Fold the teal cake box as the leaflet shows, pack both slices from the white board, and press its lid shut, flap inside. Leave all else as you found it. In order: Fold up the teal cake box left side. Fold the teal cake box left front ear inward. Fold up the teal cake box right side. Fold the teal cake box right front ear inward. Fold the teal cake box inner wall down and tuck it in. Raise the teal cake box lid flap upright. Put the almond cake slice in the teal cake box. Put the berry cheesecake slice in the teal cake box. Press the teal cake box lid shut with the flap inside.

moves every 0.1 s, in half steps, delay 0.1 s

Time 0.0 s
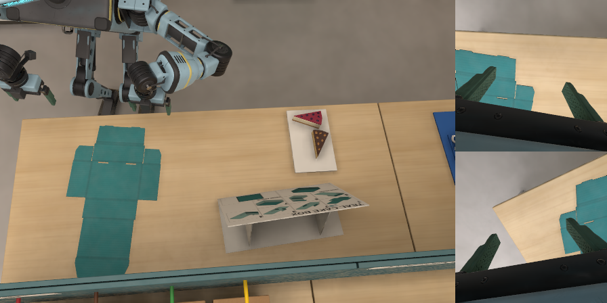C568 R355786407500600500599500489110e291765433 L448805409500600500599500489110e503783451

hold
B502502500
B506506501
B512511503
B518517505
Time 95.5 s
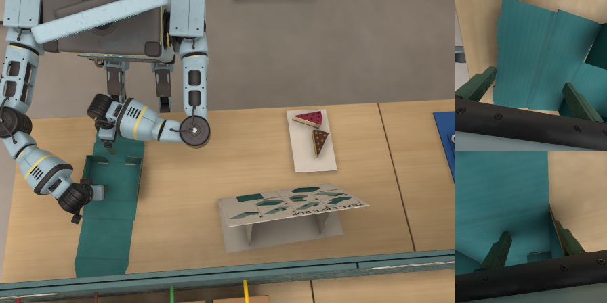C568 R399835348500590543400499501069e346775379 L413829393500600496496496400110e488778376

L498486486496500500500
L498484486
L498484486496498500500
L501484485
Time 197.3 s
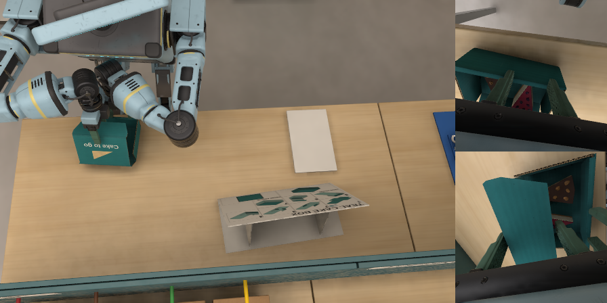C568 R407801387499598478503522597077e333752379 L418819411499598478600500496056e478766374

R499504524532500499500
R501504521532500499500
R500504518528500499500 L501512498
R500504513521500499500
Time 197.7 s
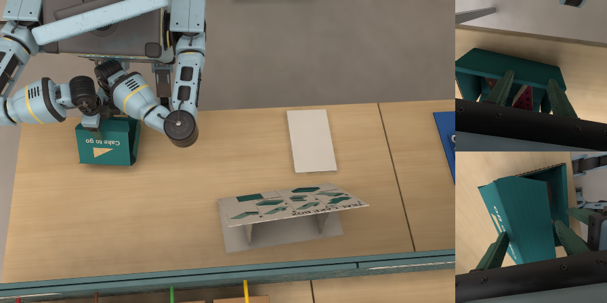C568 R407801392501600500503500600077e331756379 L418819411499598479600500496056e478766374

R501504507511500501500
hold
hold
hold
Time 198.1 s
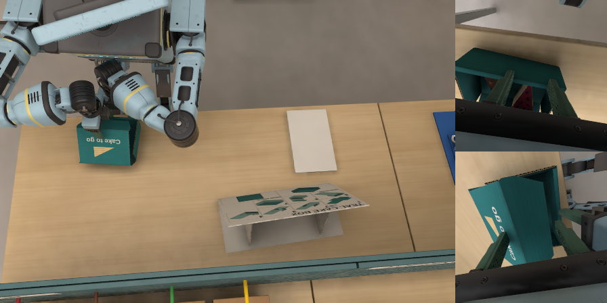C568 R407802392500600505503495600076e332757379 L418819411499598479600500496056e478766374

hold
hold
R501502498
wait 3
R499504502507500499496
R500506504516500499486
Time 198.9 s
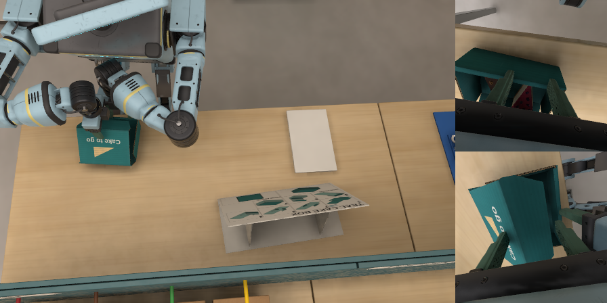C568 R408802393500600507503493600076e331757379 L418819411499598479600500496056e478766374

R501506503525500500500 L500514500
R501508503532500499487
R500512500535500498500
R500514500532500499490
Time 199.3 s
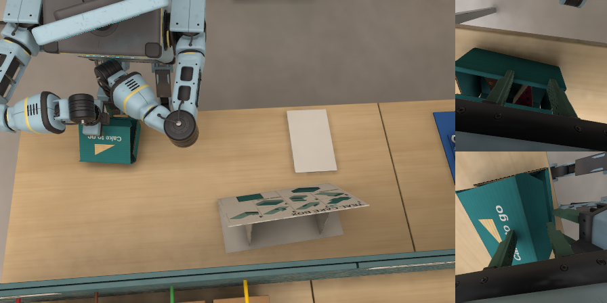C568 R408804393501596528503472596050e331763380 L418819411499598478600500496056e478766374

R500516500530500500500 L500512500
R500516500528500499490
R500516500525500500500
R499514502519500499492
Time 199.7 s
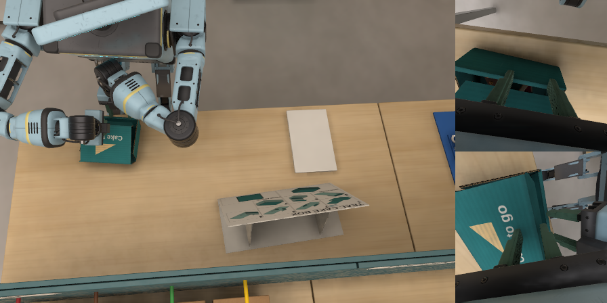C568 R408807393502588548503452588030e331769381 L418819411499598479600500496056e478766374

R499514502513500500500
R499512502511500501500
hold
hold
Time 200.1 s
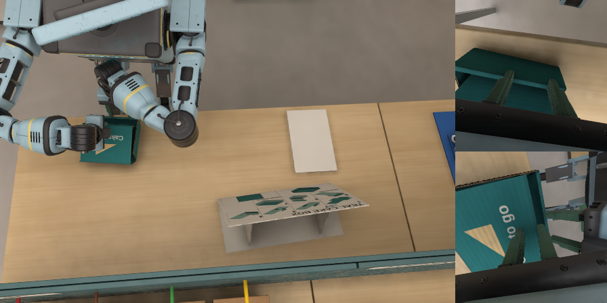C568 R408809394502584555503445584022e332772381 L418819411499598479600500496056e478766374

hold
R499502502
R500504504e498496499
R502506510e498496499
R502506510
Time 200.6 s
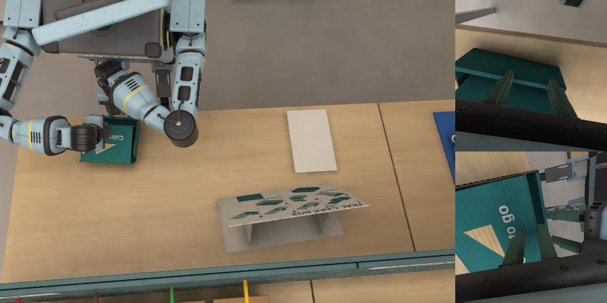C568 R408809394502584554503446584022e332771381 L418819411499598479600500496056e478766374

R502506510
R502506510
R501506512
R499506511
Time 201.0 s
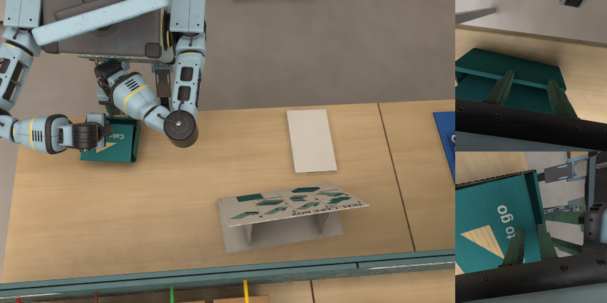C568 R408811397502584554503446584022e332772381 L418819411499598479600500496056e478766374

R500506509
R501508507
R501508507
R500508509
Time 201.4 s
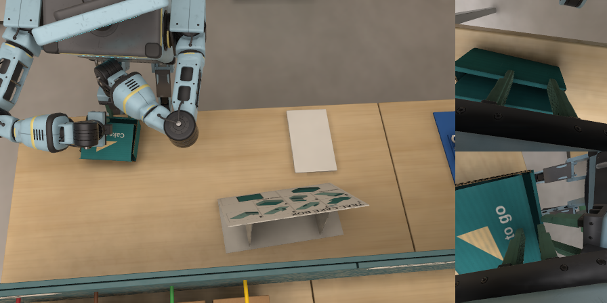C568 R408812399502584554503446584022e331773381 L418819411499598479600500496056e478766374

R500508509
R500508509
R499510506
R498510508
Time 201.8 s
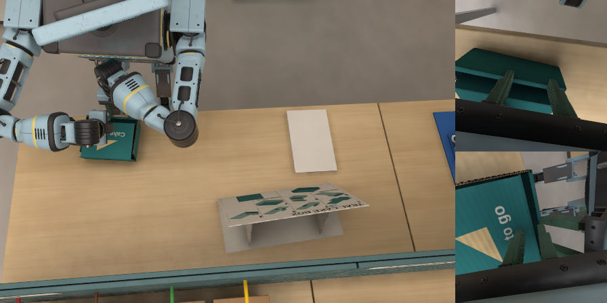C568 R408813401502584554503446584022e331774382 L418819411499598479600500496056e478766374

R498510508
R500510509
R500510509
R501510507
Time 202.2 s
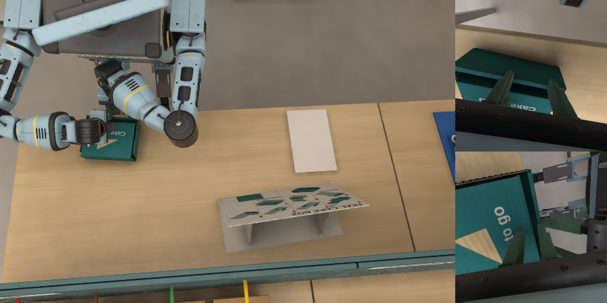C568 R408815402502584554503446584022e331775382 L418819411499598479600500496056e478766374

R501508507
R500508504
R501508503
R499508502
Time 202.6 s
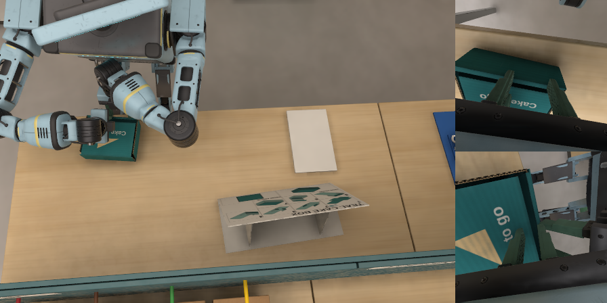C568 R408817403502584554503446584022e331776382 L418819411499598479600500496056e478766374

R499510502
hold
hold
R498510504503500499493
R498512504503500499487
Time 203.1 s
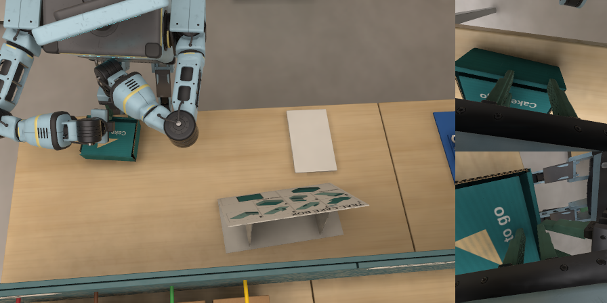C568 R408817403502584554503446584021e331776383 L418819411499598479600500496056e478766374

R499514506
R499516506500500500479
R498518508
R499514511
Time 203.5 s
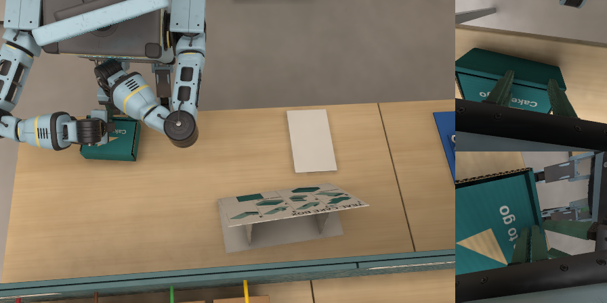C568 R408818403503584554502446584000e330777383 L418819411499598479600500496056e478766374

hold
R500510509
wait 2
R499508506
R498504504
R499500502
R500496500502500501514
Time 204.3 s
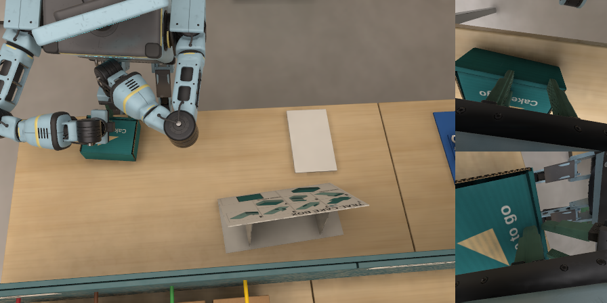C568 R408818404502584554502446584000e330777383 L418819411499598479600500496056e478766374

R499488497502500501507
R498480490500500500510
R498482486500500500500
R499484488 L501514498
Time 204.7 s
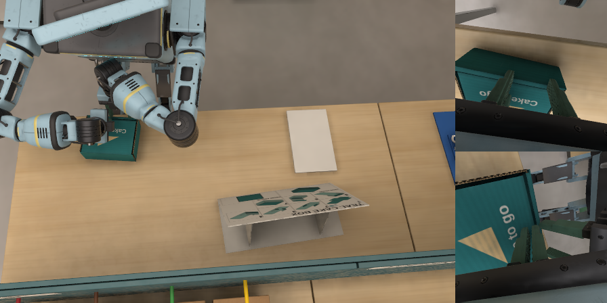C568 R408815403502584554503446584010e331775382 L418819411499598479600500496056e478766374

R501490494
hold
hold
hold
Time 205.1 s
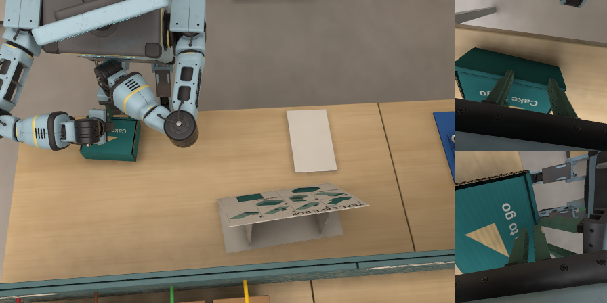C568 R408813402502584554503445584010e331775382 L418819411499598479600500496056e478766374

R495490488500500500504 L500498500505500498500
R487480477497500501518 L502482501510498498500
R476472467493500501500 L508462497518498500500
R464468461491500500514e469464504 L517450493523500499510
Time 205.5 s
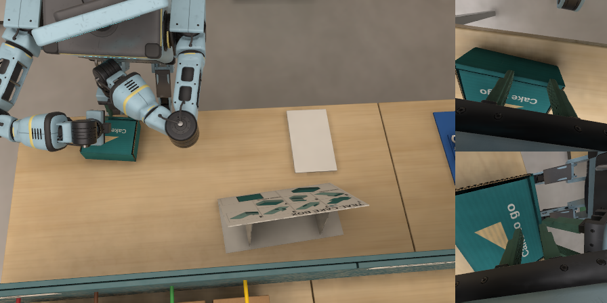C568 R405810397502585552503448585028e329772382 L418815411500599486600500497056e481765373

R455466461488500501500 L532450483521500499500
R449466464487500500514 L542456475516500499517
R444470473487500500500 L548462473512500499500
R439474479486500502514 L548466473507500499509
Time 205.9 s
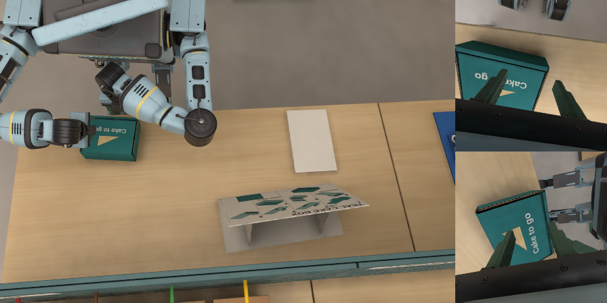C568 R394802390502590544503456590055e319765385 L427805406500600498600500497075e495761374

R438476486483500502500 L551468468504500500500
R439476491479500501514 L553466462503500499508e576466519
R438478497479500501500 L556466462e574464523
R434478497478500502515 L557468464498500499509e569474527
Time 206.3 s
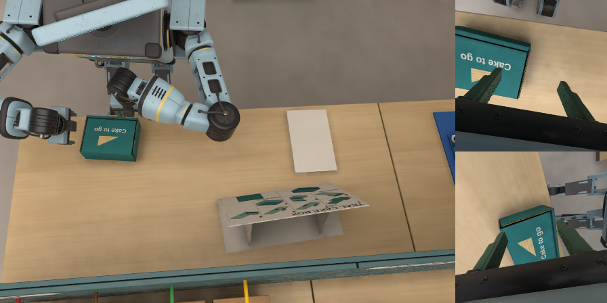C568 R381797388502595531503469595082e307760392 L438798398500600501600500497092e511756378

R430480500478500502500 L559472465
R434484502481498501514 L560474468501500498509
R447490502486500502500 L550482474
R462492500488500501500 L534488482
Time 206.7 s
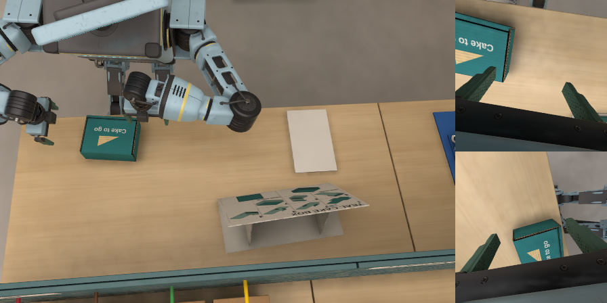C568 R367794388501599517503483599110e295757402 L450792392500600501600500497110e525753385

R479496501 L519494490
hold
R500500500
hold
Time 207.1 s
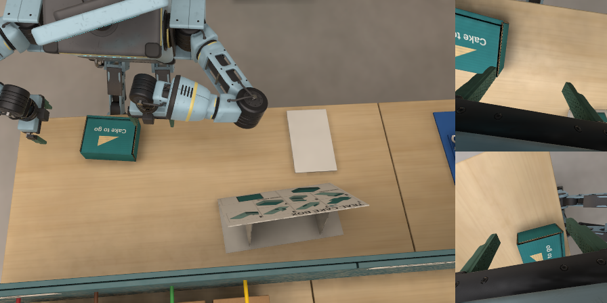C568 R365793388501599514503486599110e293757405 L453791390501600501600499497110e527753386

hold
hold
hold
hold
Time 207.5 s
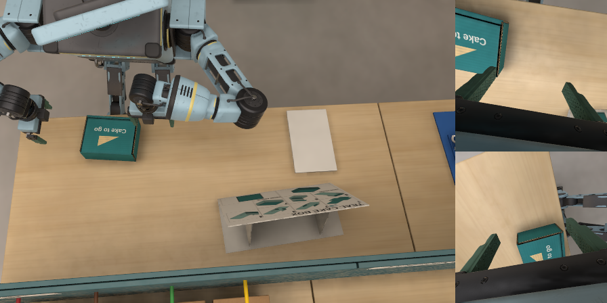C568 R365793388501599514503486599110e293757404 L453792390501600501600499497110e527753386

hold
hold
hold
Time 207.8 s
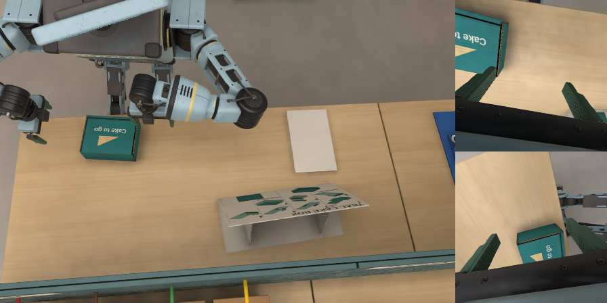C568 R365793388501599514503486599110e293757404 L453792390501600501600499497110e527753386

hold
hold
hold
hold
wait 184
done
